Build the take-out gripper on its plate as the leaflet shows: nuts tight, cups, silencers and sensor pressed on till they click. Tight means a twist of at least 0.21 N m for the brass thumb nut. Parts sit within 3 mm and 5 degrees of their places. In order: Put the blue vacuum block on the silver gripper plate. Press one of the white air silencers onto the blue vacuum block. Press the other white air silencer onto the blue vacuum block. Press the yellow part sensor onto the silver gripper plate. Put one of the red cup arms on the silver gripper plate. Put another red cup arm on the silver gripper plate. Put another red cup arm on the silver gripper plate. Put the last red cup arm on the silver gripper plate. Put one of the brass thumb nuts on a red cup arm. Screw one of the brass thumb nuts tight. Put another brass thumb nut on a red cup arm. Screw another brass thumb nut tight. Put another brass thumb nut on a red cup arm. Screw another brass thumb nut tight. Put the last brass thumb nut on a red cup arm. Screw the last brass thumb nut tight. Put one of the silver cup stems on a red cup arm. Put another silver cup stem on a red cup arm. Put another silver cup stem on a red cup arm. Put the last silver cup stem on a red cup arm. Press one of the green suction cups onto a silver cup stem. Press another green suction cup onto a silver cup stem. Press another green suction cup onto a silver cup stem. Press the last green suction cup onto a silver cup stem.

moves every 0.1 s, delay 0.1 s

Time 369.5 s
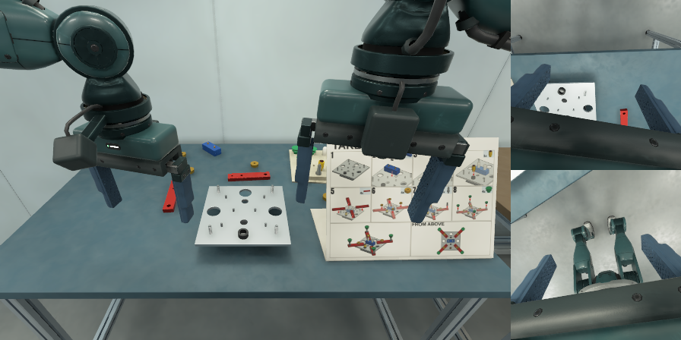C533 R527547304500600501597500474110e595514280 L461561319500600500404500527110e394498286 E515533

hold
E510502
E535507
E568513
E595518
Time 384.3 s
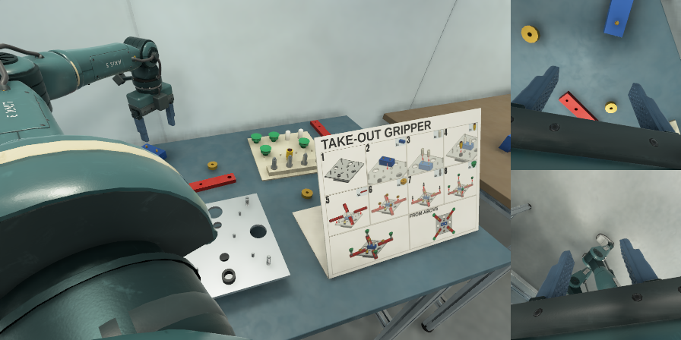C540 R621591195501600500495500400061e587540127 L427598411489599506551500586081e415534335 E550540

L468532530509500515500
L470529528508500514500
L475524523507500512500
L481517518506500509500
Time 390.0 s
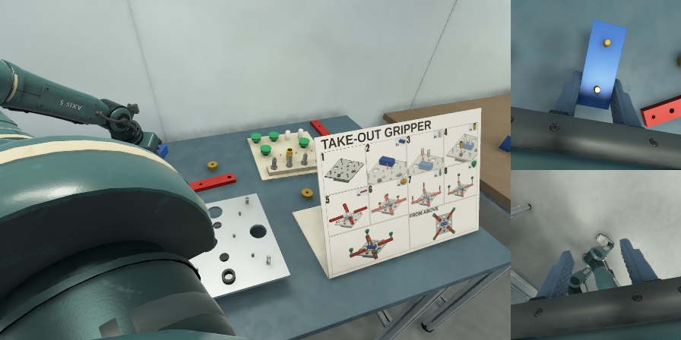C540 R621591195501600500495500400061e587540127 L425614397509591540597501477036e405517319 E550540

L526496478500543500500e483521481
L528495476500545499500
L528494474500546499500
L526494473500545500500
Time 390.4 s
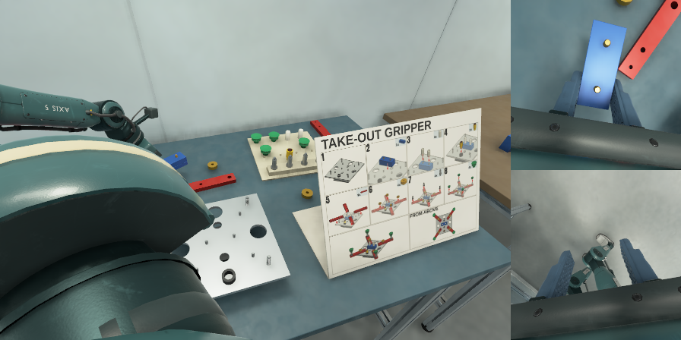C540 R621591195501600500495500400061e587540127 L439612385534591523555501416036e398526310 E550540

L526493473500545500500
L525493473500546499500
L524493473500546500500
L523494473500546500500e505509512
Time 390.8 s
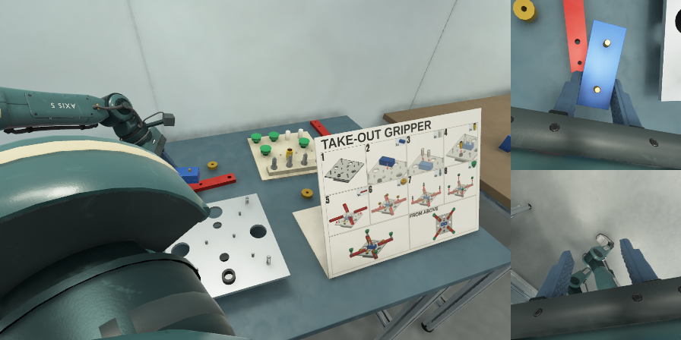C540 R621591195501600500495500400061e587540127 L449610372541591496488501401036e398529312 E550540

L523494473499546500500e507509515
L522494473499544500500e509507517
L522495473500544500500
L522495473500546499500
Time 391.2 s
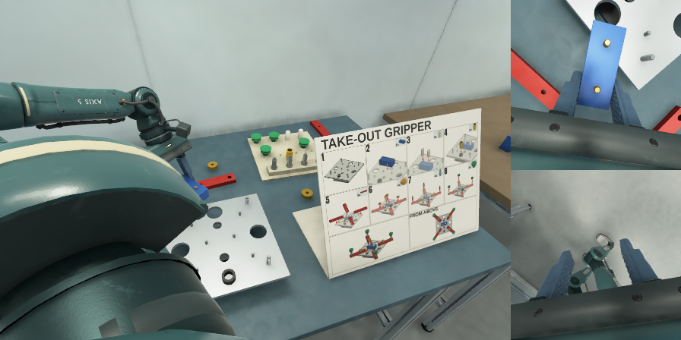C540 R621591195501600500495500400061e587540127 L459607360528591471427501431036e402532319 E550540

L521495473500545500500
L520495474500545500500
L520495475499545500500
L520495476499544500500
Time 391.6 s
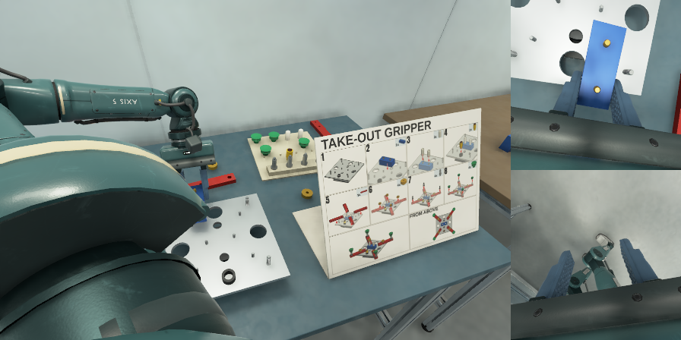C540 R621591195501600500495500400061e587540127 L467605348503591459400501495036e408535328 E550540

L520494477500545500500
L520494478500544500500
L520495479500544500500
L521495481499544500500
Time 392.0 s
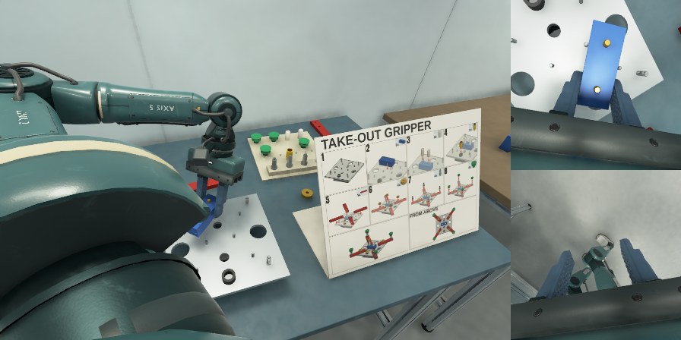C540 R621591195501600500495500400061e587540127 L476603339476592468420501560036e418539337 E550540

L520495483499540500500
L518495485500536500500
L513496488500527500500e522505513
L508498491500519500500e515501508
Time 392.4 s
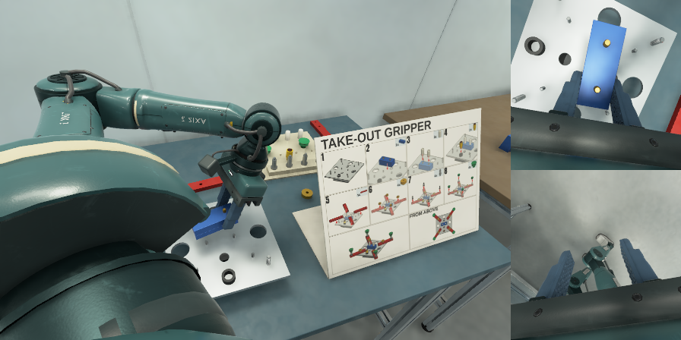C540 R621591195501600500495500400061e587540127 L483601332462591485463501593036e430543345 E550540

L504503495499510500500
L501508498499503500500
L500508500
L500505500500500500500
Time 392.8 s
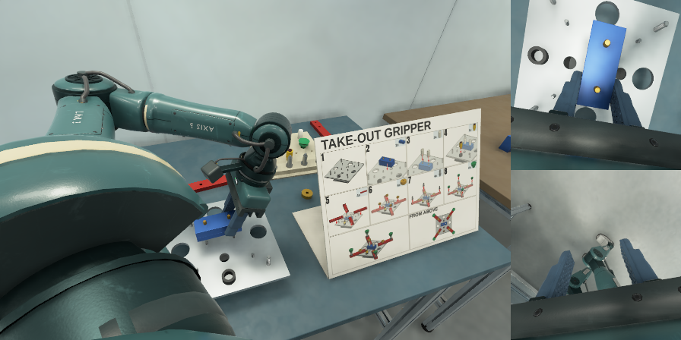C540 R621591195501600500496500400061e587540127 L484604331461591488472501596036e432544346 E550540

L500502500
L500501500
hold
hold
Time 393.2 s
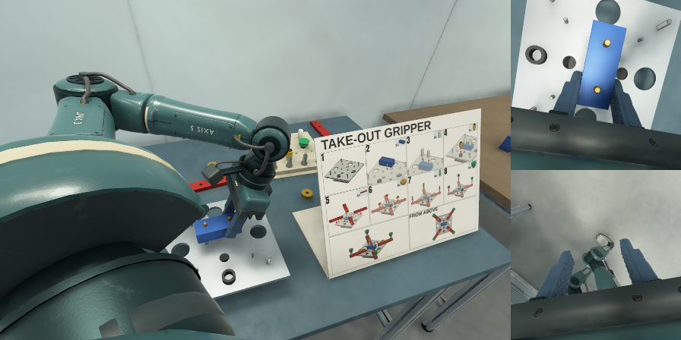C540 R621591195501600500495500400061e587540127 L484605331461591488472501596036e432544346 E550540

hold
L500501500
L500503501
L500504501
L501504500
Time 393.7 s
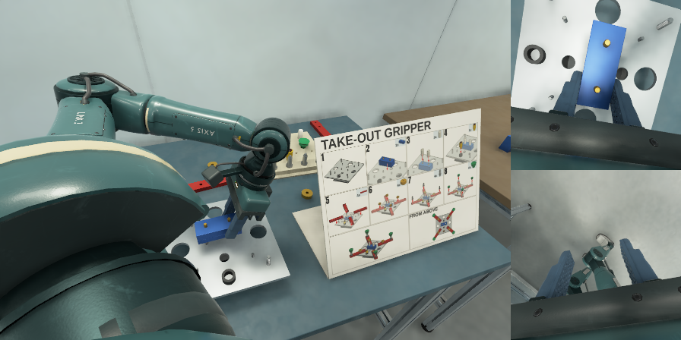C540 R621591195501600500495500400061e587540127 L484606332461591488472501596036e432545346 E550540

L501504500
L500504500
L500504500
L500504500
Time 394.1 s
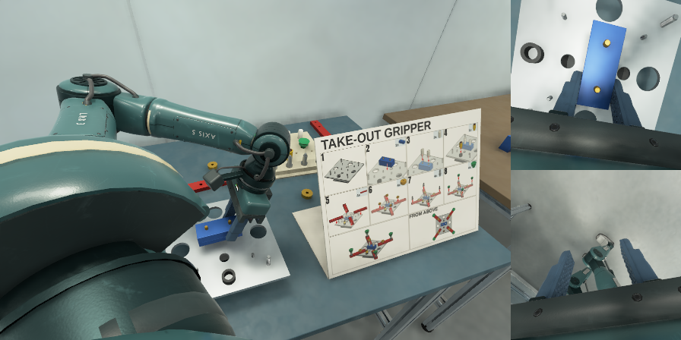C540 R621591195501600500495500400061e587540127 L485608332461591488472501596036e433545346 E550540

L500505501
L500505501
L500504500
L500504500
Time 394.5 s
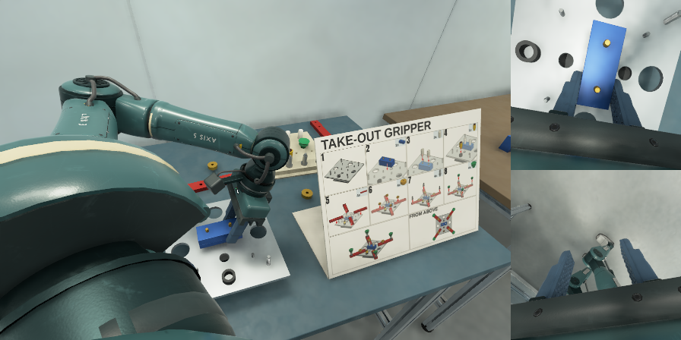C540 R621591195501600500495500400061e587540127 L485611332461591488472501596036e433546346 E550540

L500505500
L500505500
L500505500
L500505500
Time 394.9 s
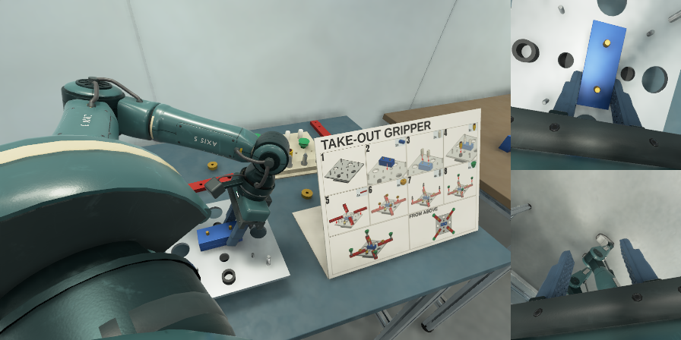C540 R621591195501600500495500400061e587540127 L485613332461591488472501596036e434546347 E550540

hold
L500499500
hold
hold
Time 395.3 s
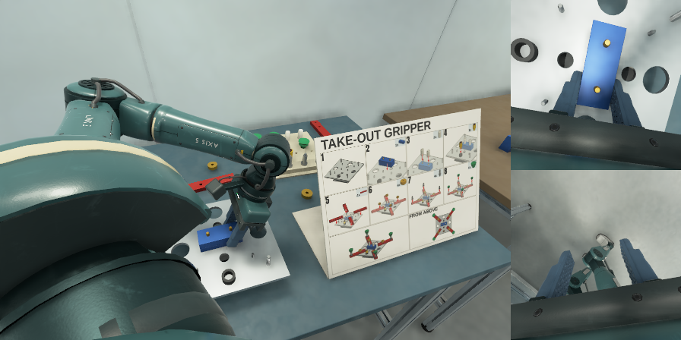C540 R621591195501600500495500400061e587540127 L485613332461591488472501596036e434546347 E550540

hold
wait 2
L500500500501500500516
L500499500
L500494500
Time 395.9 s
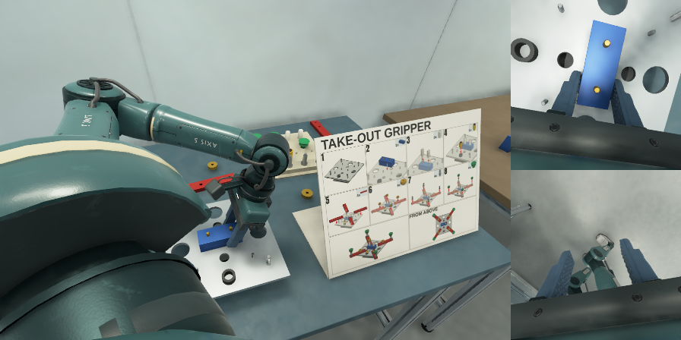C540 R621591195501600500495500400061e587540127 L485613332461591488472500596043e434546347 E550540

L500487500
L499480500
L500476501
L503481507500497499500
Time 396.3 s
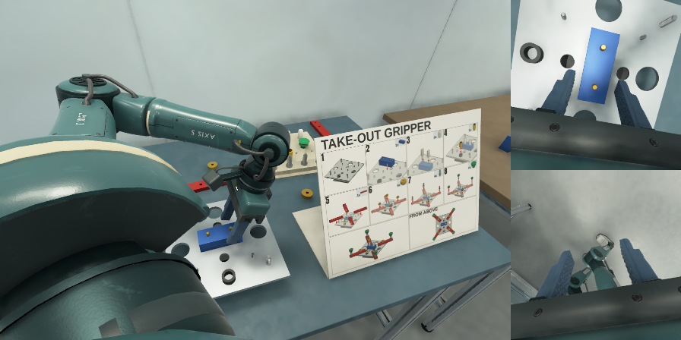C540 R621591195501600500495500400061e587540127 L485605332461592489472500596052e432544346 E550540

L508487515501493497500
L517492527502488494500
L525496538504483491500
L529499547506479490500
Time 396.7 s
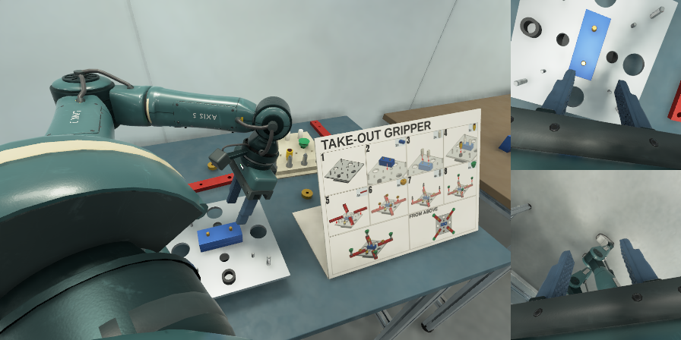C540 R621591195501600500495500400061e587540127 L490601341470594486459501591052e432543346 E550540

L530501551507477489500
L530502553508477489500
L530503553509477490500
L527503550510479492500
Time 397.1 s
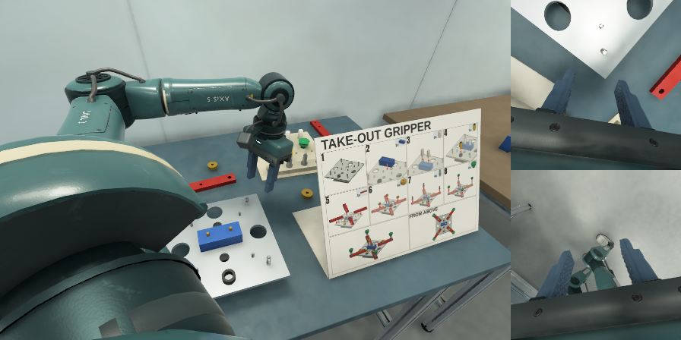C540 R621591195501600500495500400061e587540127 L505601366492599490427501569052e438545349 E550540

L522503542509482494500e516499506
L515502531507487496500e511497504
L510500521505492497500e507502502
L505500510503496498500e503501501
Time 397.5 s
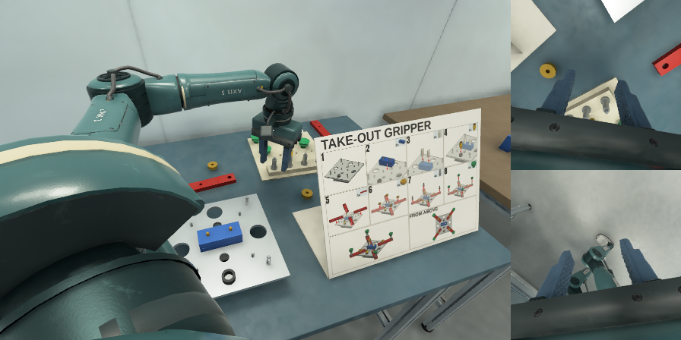C540 R621591195501600500495500400061e587540127 L512602380500600499415500552052e444545351 E550540

Le500499500
L500500500
hold
hold
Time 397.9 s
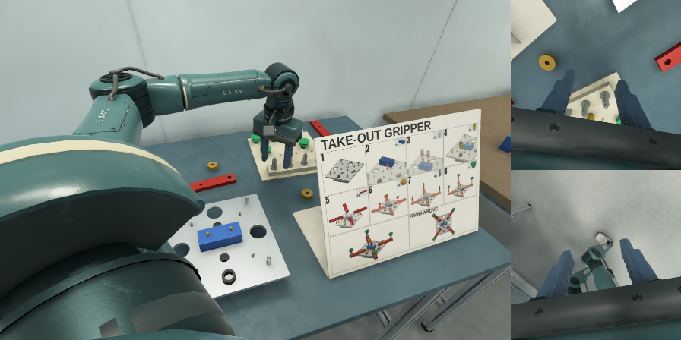C540 R621591195501600500495500400061e587540127 L512602381500600500414500551052e444545351 E550540

B505497504
B514491512
B524485520
B533479527
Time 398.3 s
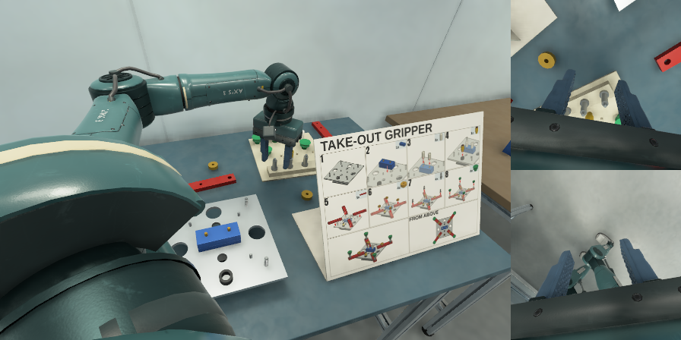C540 R621591195501600500495500400061e587540127 L513602381501600500414500551052e444545351 E550540

B540475533
B546472538
B551470541
B552469543
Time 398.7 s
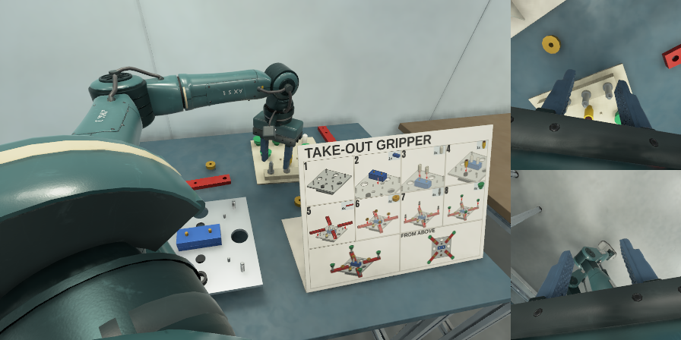C540 R621591195501600500495500400061e587540127 L512602381501600500414500551052e444545351 E550540

B552469544
B551469543
B547471539
B543474535
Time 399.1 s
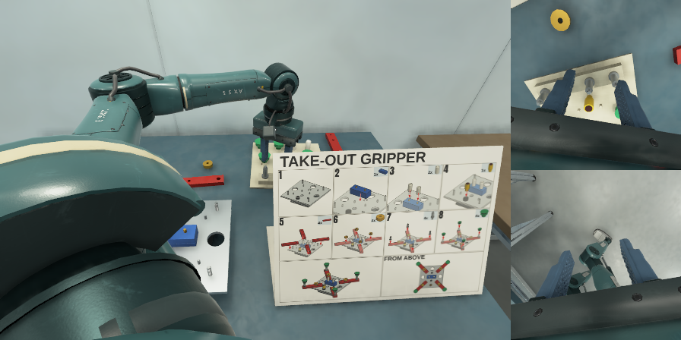C540 R621591195501600500496500400061e587540127 L512602381500600500414500551052e444545351 E550540

B535479529
B527484522
B517489515
B507495507
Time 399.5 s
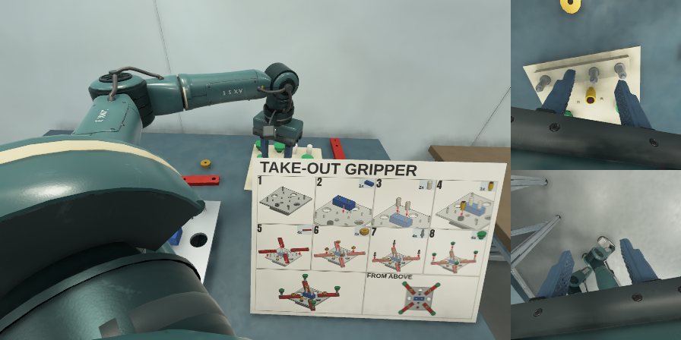C540 R621591195501600499495500400061e587540127 L512602381500600500414500551052e443545351 E550540

hold
hold
hold
hold
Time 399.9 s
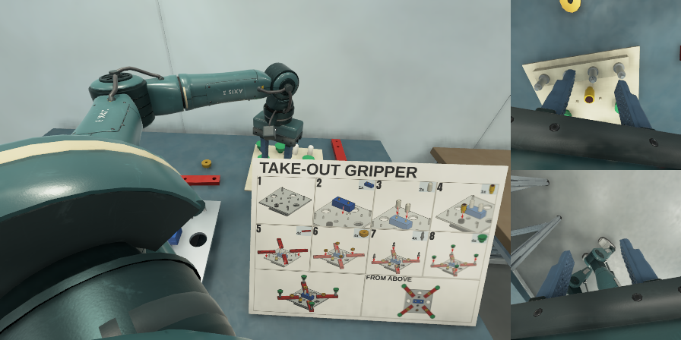C540 R621591195501600500495500400061e587540127 L512602381501600500414500551052e444545351 E550540

hold
hold
L501501503499494501484
L504502507497487501500
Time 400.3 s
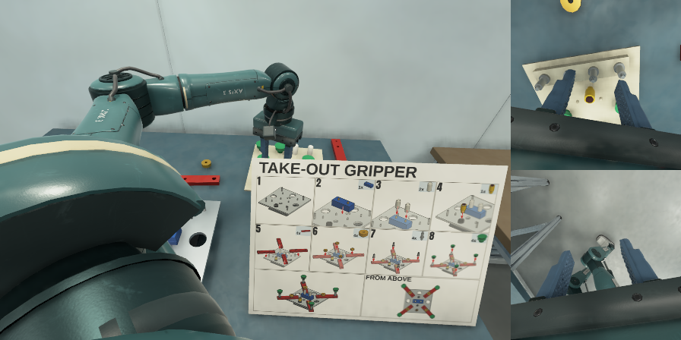C540 R621591195501600500495500400061e587540127 L513602381500600500412500548047e445545351 E550540

L506504511495479501500
L507505514493471502500
L510506518492465502500
L512507521491460501500
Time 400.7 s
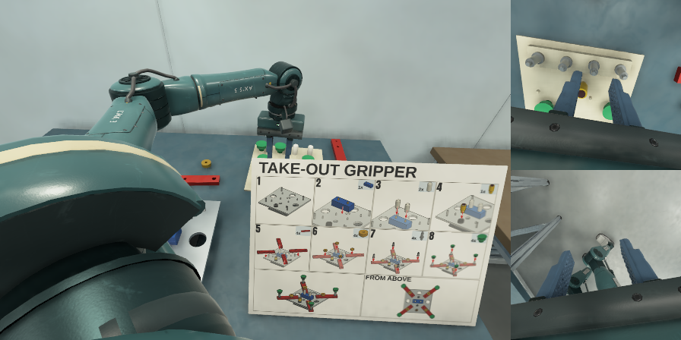C540 R621591195501600500495500400061e587540127 L516604387500599489400501508036e454547353 E550540

L512507522490457499500
L512507523491457497500
L513506523492457495500
L514505523492457494500
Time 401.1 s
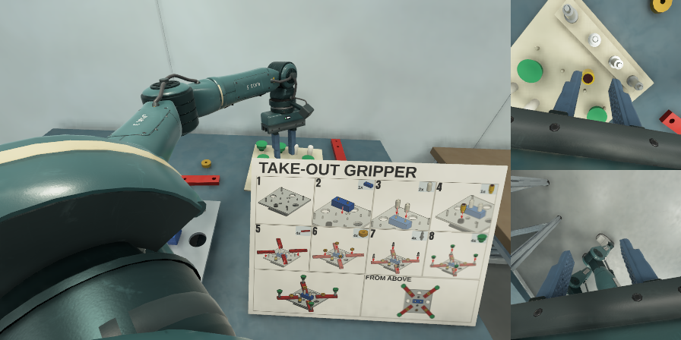C540 R621591195501600500495500400061e587540127 L522607397515597479417500445036e464550354 E550540

L514505525493457493500
L514505527495457492500
L513505527497458491500
L513506528498458490500
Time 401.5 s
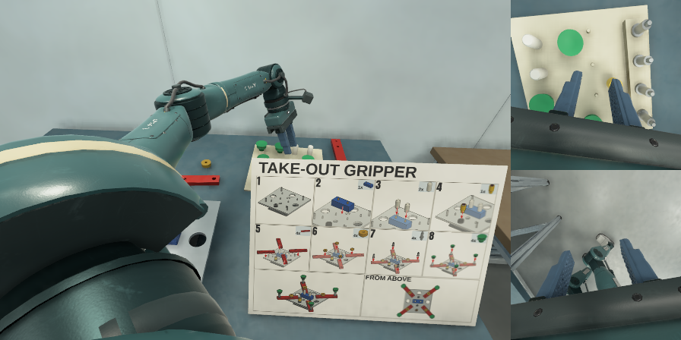C540 R621591195501600500495500400061e587540127 L529609409538592487468500405036e467553353 E550540

L513506530499457489500
L512505530501458490500
L510504528503462491500
L509504523504467492500
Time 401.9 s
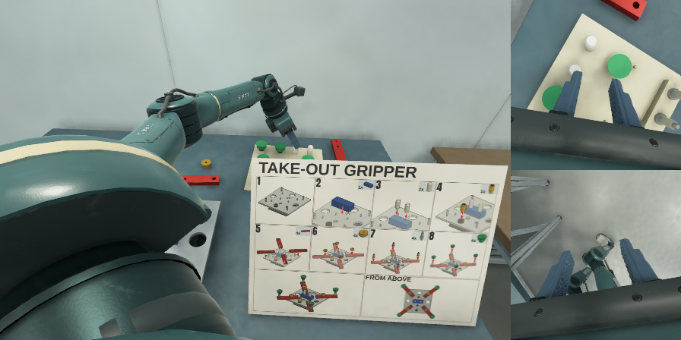C540 R621591195501600500495500400061e587540127 L534612422551585516531500405036e462556352 E550540

L506503517503476494500
L503502511502485496500
L502500505502493498500
L501500501501498500500
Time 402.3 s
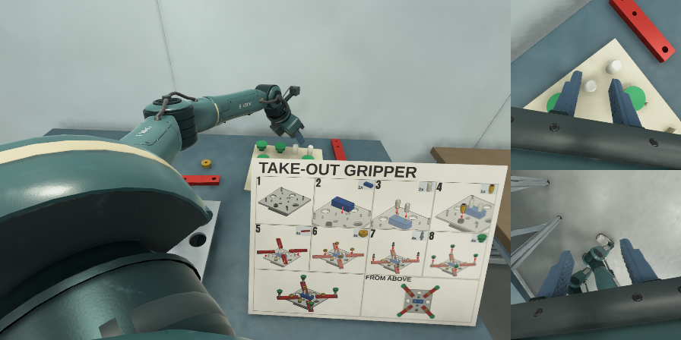C540 R621591195501600500495500400061e587540127 L536613427550580532554500416036e461556352 E550540

hold
L500500500500500500500
L500501500
L500506501
L501512502
